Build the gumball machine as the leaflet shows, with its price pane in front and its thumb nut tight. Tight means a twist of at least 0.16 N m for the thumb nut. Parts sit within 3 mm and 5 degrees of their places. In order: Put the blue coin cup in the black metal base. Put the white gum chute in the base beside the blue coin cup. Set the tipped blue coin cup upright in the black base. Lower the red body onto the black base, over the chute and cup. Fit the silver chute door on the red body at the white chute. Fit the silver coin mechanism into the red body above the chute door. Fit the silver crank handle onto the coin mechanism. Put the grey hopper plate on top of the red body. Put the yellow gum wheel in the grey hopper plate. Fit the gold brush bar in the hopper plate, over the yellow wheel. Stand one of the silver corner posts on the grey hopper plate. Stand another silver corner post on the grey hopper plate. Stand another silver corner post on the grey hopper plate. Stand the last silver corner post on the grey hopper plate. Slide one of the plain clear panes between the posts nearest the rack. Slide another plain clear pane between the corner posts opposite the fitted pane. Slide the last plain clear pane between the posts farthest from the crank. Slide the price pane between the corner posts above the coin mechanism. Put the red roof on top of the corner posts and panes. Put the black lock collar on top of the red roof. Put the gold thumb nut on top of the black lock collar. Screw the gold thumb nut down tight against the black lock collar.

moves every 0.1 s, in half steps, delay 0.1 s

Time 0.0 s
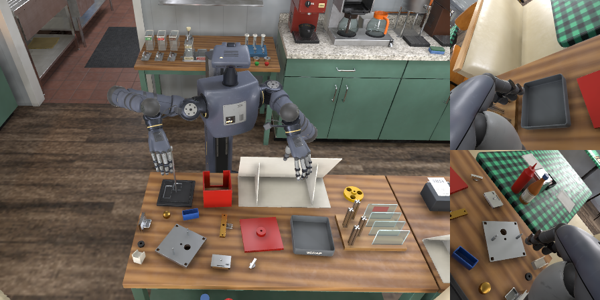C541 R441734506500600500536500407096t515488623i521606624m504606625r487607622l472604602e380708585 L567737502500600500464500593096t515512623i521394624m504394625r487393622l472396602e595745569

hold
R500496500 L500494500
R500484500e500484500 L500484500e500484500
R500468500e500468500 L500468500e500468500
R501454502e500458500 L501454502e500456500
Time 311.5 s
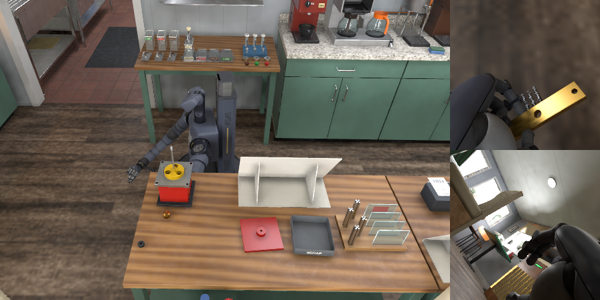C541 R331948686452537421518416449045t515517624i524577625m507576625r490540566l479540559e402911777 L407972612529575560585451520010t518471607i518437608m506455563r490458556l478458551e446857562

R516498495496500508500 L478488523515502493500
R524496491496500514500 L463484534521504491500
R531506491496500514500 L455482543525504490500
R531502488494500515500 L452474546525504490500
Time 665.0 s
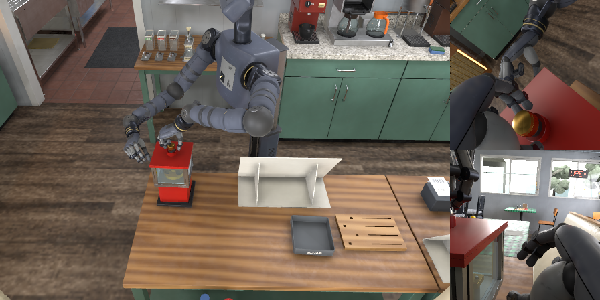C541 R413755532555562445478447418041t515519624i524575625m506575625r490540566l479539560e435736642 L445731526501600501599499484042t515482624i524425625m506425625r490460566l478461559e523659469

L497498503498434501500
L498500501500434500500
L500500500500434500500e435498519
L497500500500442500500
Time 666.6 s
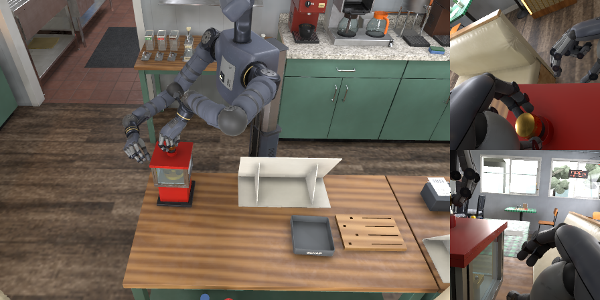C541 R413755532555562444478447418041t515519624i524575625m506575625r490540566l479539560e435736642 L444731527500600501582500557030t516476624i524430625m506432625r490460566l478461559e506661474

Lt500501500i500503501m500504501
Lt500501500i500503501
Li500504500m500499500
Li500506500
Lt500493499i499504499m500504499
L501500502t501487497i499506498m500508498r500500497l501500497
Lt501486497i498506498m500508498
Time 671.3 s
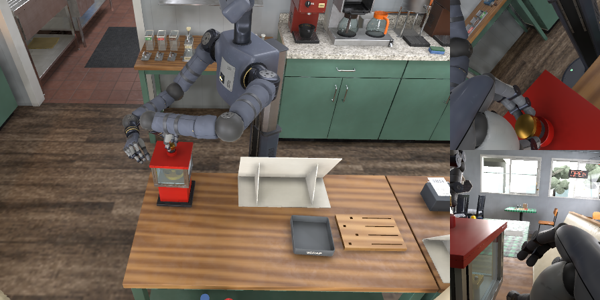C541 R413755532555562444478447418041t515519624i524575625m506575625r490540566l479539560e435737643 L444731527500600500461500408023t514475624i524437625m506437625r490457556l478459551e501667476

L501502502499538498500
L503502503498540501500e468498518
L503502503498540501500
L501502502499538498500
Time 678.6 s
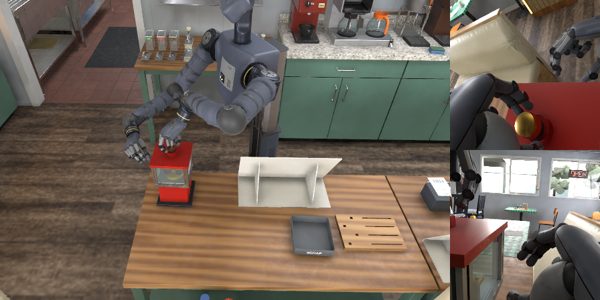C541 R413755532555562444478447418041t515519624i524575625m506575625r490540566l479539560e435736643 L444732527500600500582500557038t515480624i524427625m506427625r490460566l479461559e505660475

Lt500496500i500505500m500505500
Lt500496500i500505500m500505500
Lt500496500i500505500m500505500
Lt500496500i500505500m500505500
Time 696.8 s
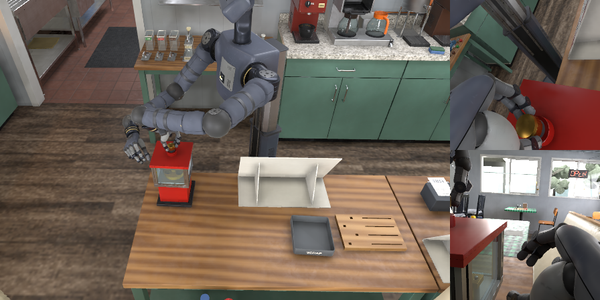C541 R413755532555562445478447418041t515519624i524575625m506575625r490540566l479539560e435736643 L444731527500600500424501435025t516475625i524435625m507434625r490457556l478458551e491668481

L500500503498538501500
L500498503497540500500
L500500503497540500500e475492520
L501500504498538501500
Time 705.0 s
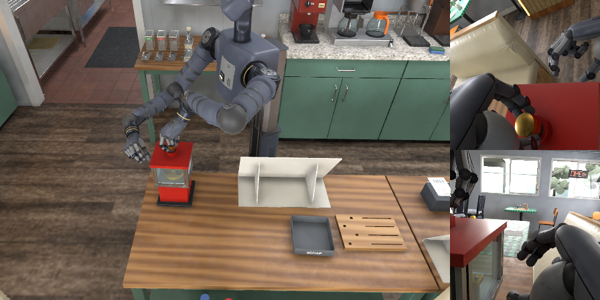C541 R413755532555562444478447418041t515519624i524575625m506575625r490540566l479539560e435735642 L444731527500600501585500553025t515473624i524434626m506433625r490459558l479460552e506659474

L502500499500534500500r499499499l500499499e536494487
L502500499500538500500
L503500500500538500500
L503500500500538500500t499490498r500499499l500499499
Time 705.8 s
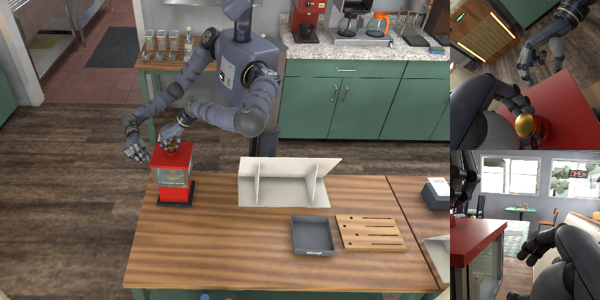C541 R413755532555562444478447418041t515519624i524575625m506575625r490540566l479539560e435736642 L444731527500600500600500499025t515473625i524434626m506432625r490458556l478458551e521657470

L500500500500538500500
L500500500501538502500
L500500500503536500500
L500500500500536500500
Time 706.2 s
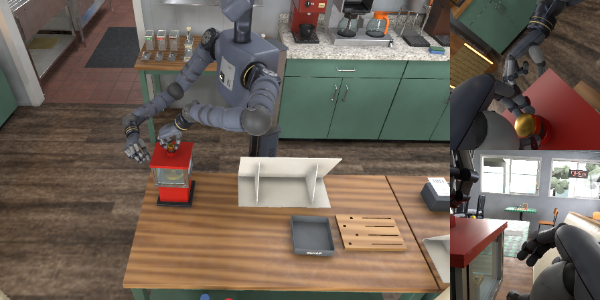C541 R413755532555562444478447418041t515519624i524575625m506575625r490540566l479539560e435736642 L444731527500600501596500471025t515473625i524434626m506433625r490458556l478458551e524656469

L500500500500538500500e506502498
L500500500500538500500
L500500500500538500500
L500500500500540500500
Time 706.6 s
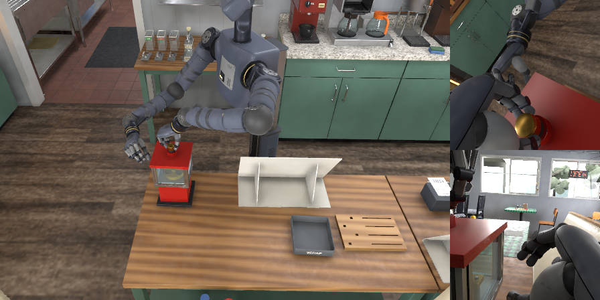C541 R413755532555562444478447418041t515519624i524575625m506575625r490540566l479539560e435735642 L444731527500600500584500445025t515473625i524434626m506433625r490458556l478458551e525655469

L500500500500540500500
L501498502500538500500
L500500503500538500500
L500500503500538500500
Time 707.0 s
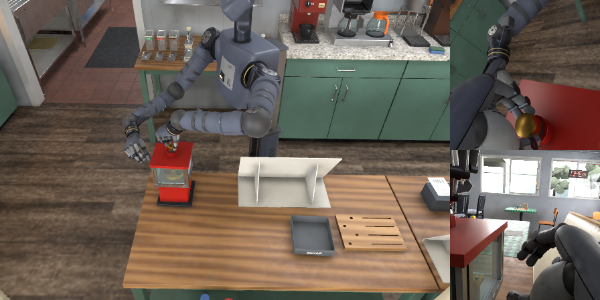C541 R413755532555562444478447418041t515519624i524575625m506575625r490540566l479539560e435735642 L444731527501600500564500423025t515473625i524435625m506433625r490458556l478458551e523659469

L500500503500538500500
L500500503500538500500
L500498503500538500500
L500498503500538500500
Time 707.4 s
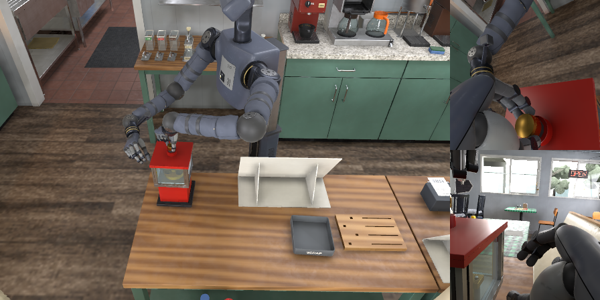C541 R413755532555562445478447418041t515519624i524575625m506575625r490540566l479539560e435735642 L444731527501600500540500408025t515474625i524435625m506433625r490458556l478458551e519663469

L500498503498538501500e474506506
Re498502501 L501498502498538501500
L500498503500540500500e469504509
L500498503500540500500
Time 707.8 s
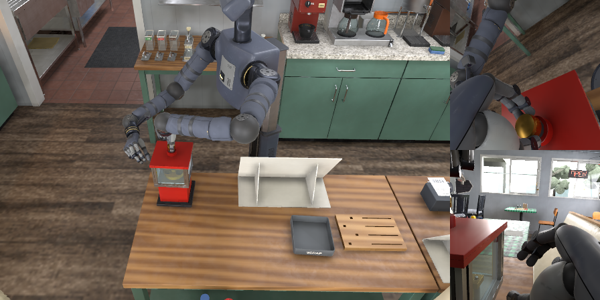C541 R413755532555562445478447418041t515519624i524575625m506575625r490540566l479539560e435736642 L444731527500600500511500401025t515474625i524435625m506433625r490458556l478458551e513665471

L500500503500538500500
L500500503500538500500t499488497i499504499m501503500r500499500
L500500503499538498500
L500500503499538498500e466498515
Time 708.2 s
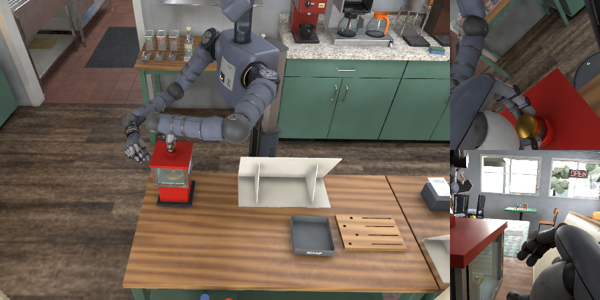C541 R413755532555562445478447418041t515519624i524575625m506575625r490540566l479539560e435736642 L444731527500600500482500402025t515474625i523435625m507434625r490457556l478458551e506667473

L500500503498538501500
L500500503498532501500
L500500503499524498500
L501500504499514498500
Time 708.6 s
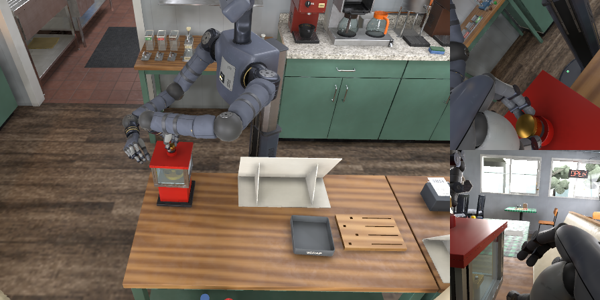C541 R413755532555562445478447418041t515519624i524575625m506575625r490540566l479539560e435736642 L444731527500600500460501409025t515474625i523435625m507434626r490457556l478458551e501667476

hold
hold
L501500504498508501500
L498500504498516501500
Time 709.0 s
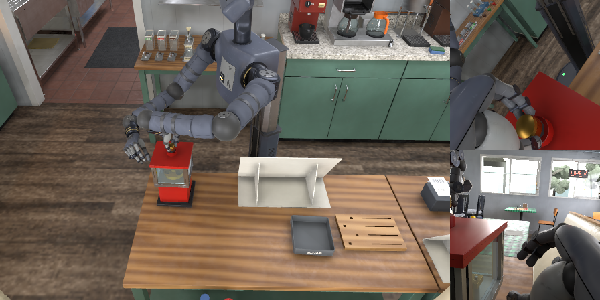C541 R413755532555562445478447418041t515519624i524575625m506575625r490540566l479539560e435736642 L444731527500600501455500410025t515474625i523436625m507434625r490457556l478458551e500667476

L498500504497526500500
L499500506497534500500e470494517
L499500506499538498500
L501500504500538500500
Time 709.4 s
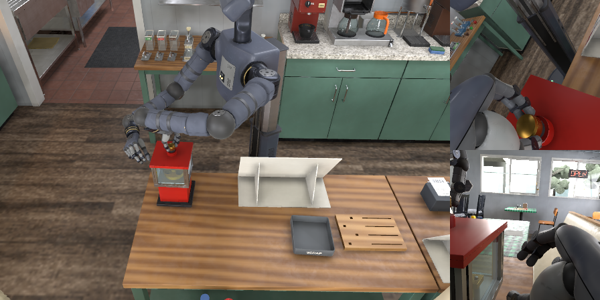C541 R413755532555562444478447418041t515519624i524575625m506575625r490540566l479539560e435735642 L444731527500600500436500423025t516475625i523435625m507434625r490457556l478458551e494667479

L501500504498538501500
L501500504497540500500
L501500504497540500500e472492520
Re498506501 L501500504498538501500
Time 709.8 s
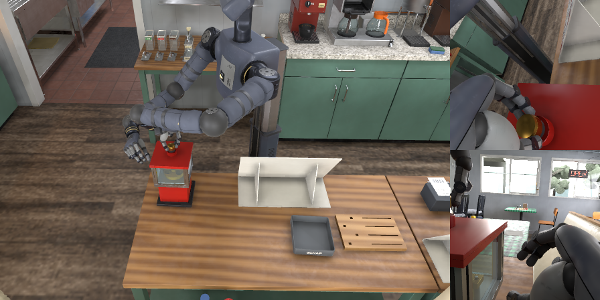C541 R413755532555562445478447418041t515519624i524575625m506575625r490540566l479539560e435734642 L444731527500600500416500445025t516475625i523435625m507434625r490457556l478458551e489667483

L501500504498538501500t497487497m500502499e477496519
L500500503499538498500
L498500504499538498500
L499500506498538501500
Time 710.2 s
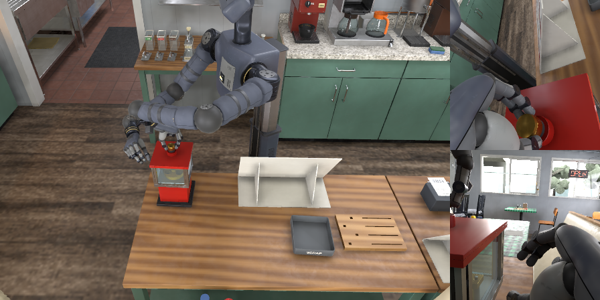C541 R413755532555562445478447418041t515519624i524575625m506575625r490540566l479539560e435736642 L444731527501600501404501471025t516474625i524435625m507433625r490457556l478458551e485667486

L501500504498538501500e483490517
Re502494499 L501500504497538500500
L501500504497540500500
L503500503498538501500e487486513
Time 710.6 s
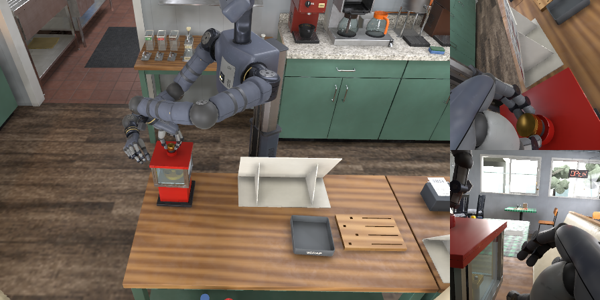C541 R413755532555562444478447418041t515519624i524575625m506575625r490540566l479539560e435735642 L444731527500600500400500500025t516473625i524434626m507433625r490457556l478458551e481664490

L503500503498530501500e490478513
L503500503498522501500t496489497
L501500502498512501500
hold
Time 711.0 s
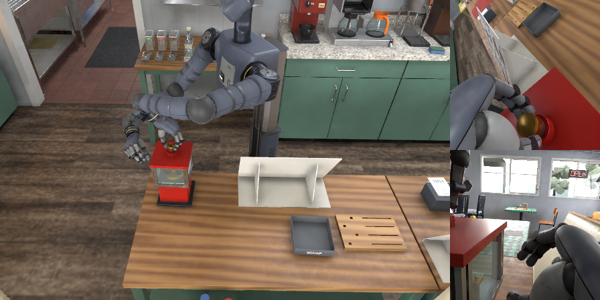C541 R413755532555562445478447418041t515519624i524575625m506575625r490540566l479539560e435736642 L444731527500600500401500517025t515473625i524434626m507433625r490457556l478458551e480662491

L503500503
hold
Lt498491498i499504499
Lt499497500i500501500m500501500
Lt500501500i500499500m500499500
Lt500502500i500498500m500498500
Lt500503500i500496500m500496500
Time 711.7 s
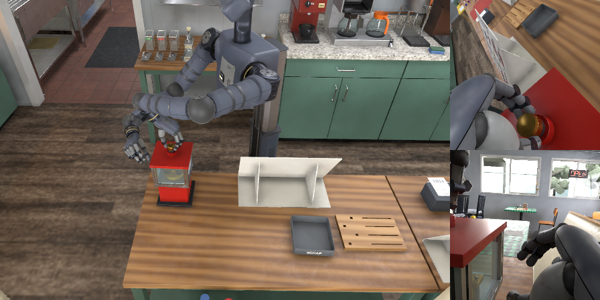C541 R413755532555562444478447418041t515519624i524575625m506575625r490540566l479539560e435736642 L444731527500600500401500517028t515475625i524433626m507433625r490457556l478458551e480662491

Lt500504500i500496500m500495500
Lt500507500i500492500m500493500r500502503l500502504
Lt500505500i500494500r500502506l500501503
Lm499497500r500501505l501502506
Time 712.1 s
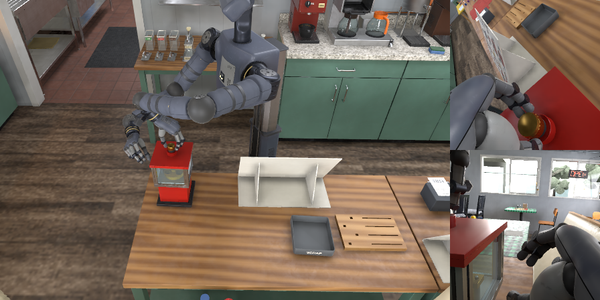C541 R413755532555562444478447418041t515519624i524575625m506575625r490540566l479539560e435736642 L444731527500600500401500517040t515481625i524426626m507426625r490458558l478459553e480662491

Lr500500503
Lr500500502l500500503
Li500501500r500500502l500500502
L500500500500498500500r500500502l500500502
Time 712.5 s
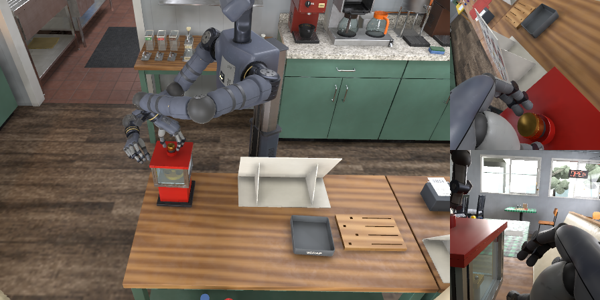C541 R413755532555562444478447418041t515519624i524575625m506575625r490540566l479539560e435736642 L444731527500600500401500517043t515482625i524424626m506424626r490459563l478460557e480662491

L500500500500490500500r500500502
L500500500500478500500r500500502
L500500500500460500500l500500501e510502490
L502500499500444500500r500501501
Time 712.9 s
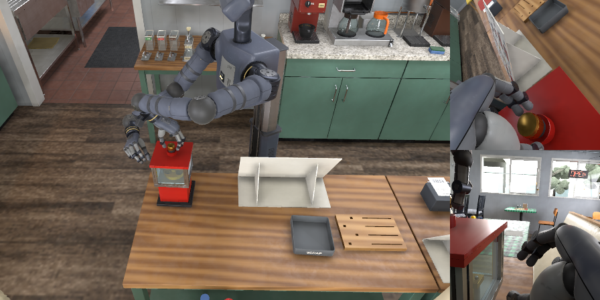C541 R413755532555562444478447418041t515519624i524575625m506575625r490540566l479539560e435735642 L444731527500600499400500499043t515482625i524425626m506424626r490459565l479461559e481662490

L502500499500436500500r500501501
L500500500500436500500e528504475
Re500502500 L500500500501436502500
L500502500501436502500e537502473
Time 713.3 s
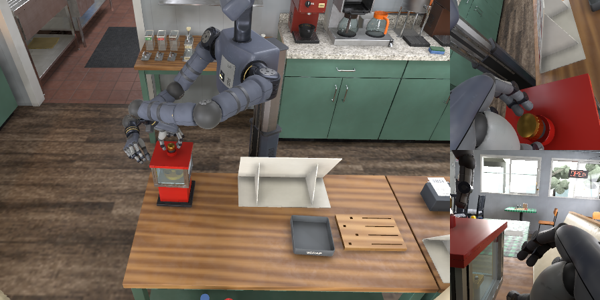C541 R413755532555562444478447418041t515519624i524575625m506575625r490540566l479539560e435735642 L444731527500600499412499452043t515482625i524425626m506424626r490460566l478461560e487663485

L502500499502436499500
L500496500500436500500
L500498500501434502500e547496470
L501500502501434502500
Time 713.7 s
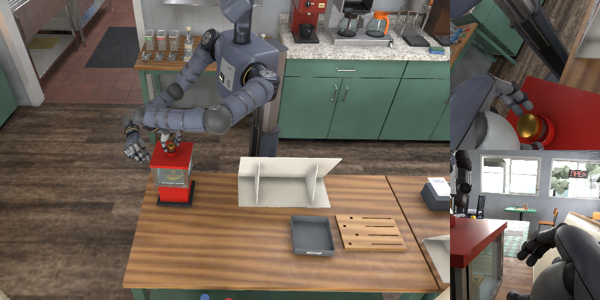C541 R413755532555562444478447418041t515519624i524575625m506575625r490540566l479539560e435736642 L444731527500600499446500416043t515482625i524425626m506424626r490460566l478461560e496664478

L501500502500436500500
L503500500500436500500e552494476
L501500502501436502500
L501500502501436502500
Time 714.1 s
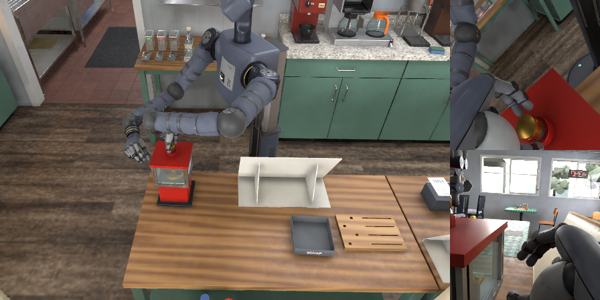C541 R413755532555562444478447418041t515519624i524575625m506575625r490540566l479539560e435736642 L444731527500600500493500400043t515482625i524425626m506424626r490460566l478461560e508662473

L502500499500436500500e552486484
L500498497500436500500
L500498500500436500500e542474492
L501500502501436502500
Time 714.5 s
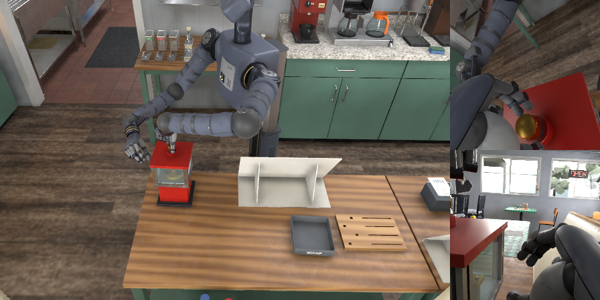C541 R413755532555562445478447418041t515519624i524575625m506575625r490540566l479539560e435736642 L444731527501600500541499409043t515482625i524425626m506424626r490460566l478461560e518658470

L500500500500436500500
L502500499500436500500e520468502
L500498500500442500500e515474503
L501500502500446500500e510492500
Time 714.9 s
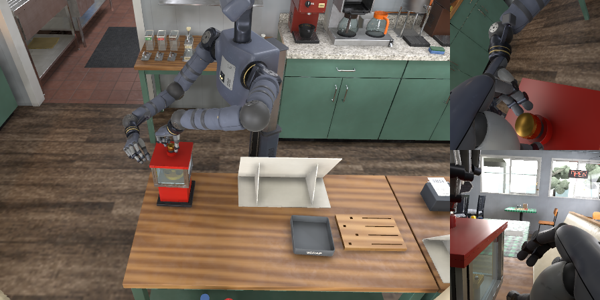C541 R413755532555562444478447418041t515519624i524575625m506575625r490540566l479539560e435736642 L444731527500600500578500438043t515482625i524425626m506424626r490460566l478461560e523652470

L501500502500446500500e511520494
L498500501500440500500
L499500498500434500500
L497498500500434500500
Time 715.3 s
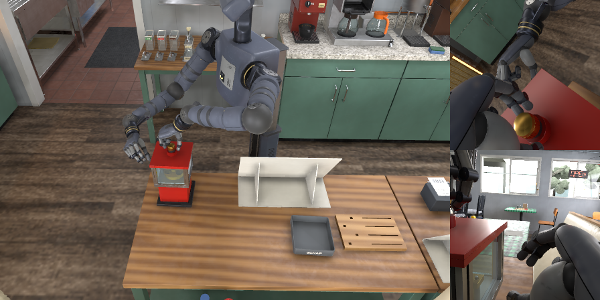C541 R413755532555562444478447418041t515519624i524575625m506575625r490540566l479539560e435736642 L445732527501600500598499478043t515482625i524425626m506424626r490460566l478461560e524656469

L497498500498434501500
L497498500498434501500
L500500500500434500500
L500500500500434500500e437500520
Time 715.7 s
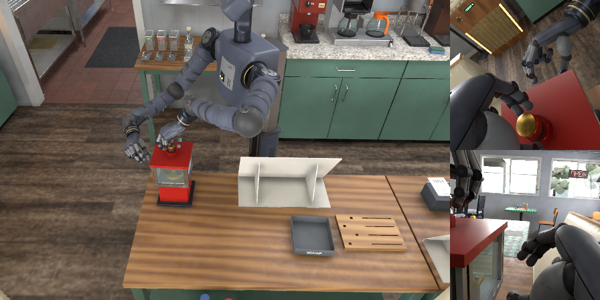C541 R413755532555562444478447418041t515519624i524575625m506575625r490540566l479539560e435736642 L444731527500600501596500528043t515482625i524425626m506424626r490460566l478461560e515659471

L498500501500442500500
L498500501499460498500
L500500500499478498500
L502500499500490500500
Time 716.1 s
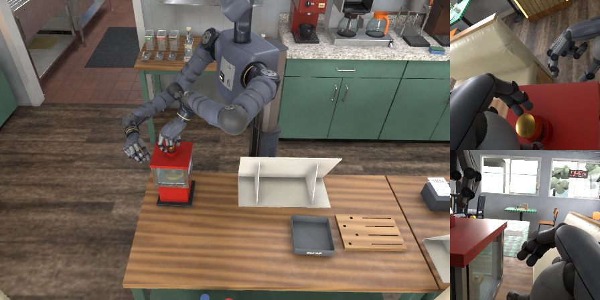C541 R413755532555562444478447418041t515519624i524575625m506575625r490540566l479539560e435736642 L444731527500600500582500557043t515482625i524425626m506424626r490460566l478461560e505659474

hold
hold
Lt500493500i500507500m500505500
hold
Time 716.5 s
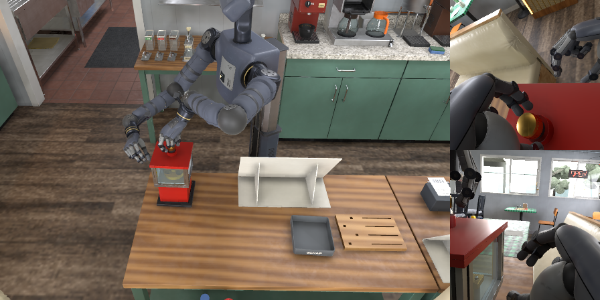C541 R413755532555562444478447418041t515519624i524575625m506575625r490540566l479539560e435736642 L444731527499600500582500558041t515481625i524426626m506425626r490460566l478461560e505660474

Lt500493500i500507500m500505500
Lt500493499i500507499m500505499
Lt500493500i500507500m500505500
Lt500498499i500502499m500505500
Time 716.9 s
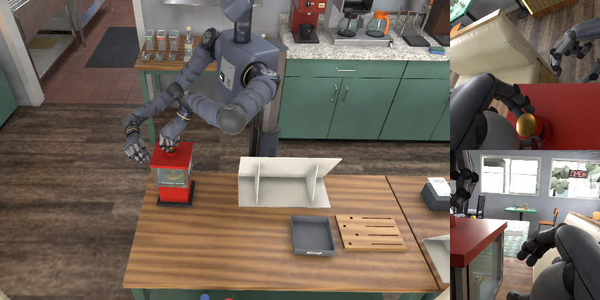C541 R413755532555562444478447418041t515519624i524575625m506575625r490540566l479539560e435736642 L444731527499600500582500558027t515474625i524433626m506432625r490460566l478461560e505659474

Lm500504500
Lt501494499i499505499m500501500
Lt501489498i499507499m500502499r500500499l500500499
Li499507499r500500497l501500497
